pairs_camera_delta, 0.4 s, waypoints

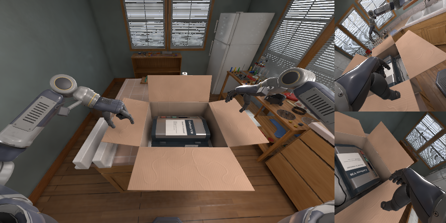R 351 -35 583, -5 69 73, -48 -65 59, 70, tips 15 4 124, 21 89 126, 4 89 125, -13 89 122, -28 92 108. L -197 54 496, 20 75 63, -97 22 6, 51, tips 15 0 124, 15 -88 125, 6 -44 74, -10 -40 66, -21 -39 59. Base. Head 0 41. Camera 1677, 0 -75 -66

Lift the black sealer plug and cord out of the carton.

R: position x=+1 y=+0 z=+0 grip=-1 thumb thumb_x=+0 thumb_y=+0 thumb_z=+0 index index_x=+0 index_y=+0 index_z=+0 middle middle_x=+0 middle_y=+0 middle_z=+0 ring ring_x=+0 ring_y=+0 ring_z=+0 little little_x=+0 little_y=+0 little_z=+0 | L: position x=+60 y=+21 z=+31 rotation rx=-9.2 ry=-21.1 rz=-6.6 grip=-27 thumb thumb_x=+0 thumb_y=-18 thumb_z=+0 index index_x=+0 index_y=+20 index_z=+0 middle middle_x=+0 middle_y=+0 middle_z=+1 ring ring_x=+0 ring_y=+1 ring_z=+0 little little_x=+1 little_y=+1 little_z=+1 | base forward=+0 left=+0 turn_left=+0.0 | head pan=+0.0 tilt=-0.1
